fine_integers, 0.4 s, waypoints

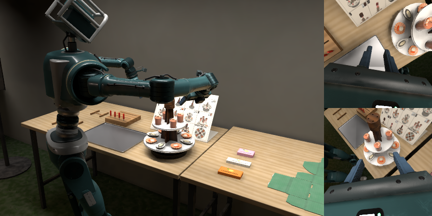R 521 -200 1109, 0 76 -65, 100 0 0, 75. L 447 254 1031, 33 -9 -94, -22 -98 2, 31. Base. Camera -198 -1380 1543, 41 85 -32, 90 -44 0
52058,-19951,110937,-17076,-16995,-7887,7500,44684,25437,103071,30215,-3253,5217,3067,0,0,0

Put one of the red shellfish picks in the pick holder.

52065,-19948,110945,-17079,-16997,-7886,7500,43776,33910,98727,30786,-2819,3245,3067,8,0,-5
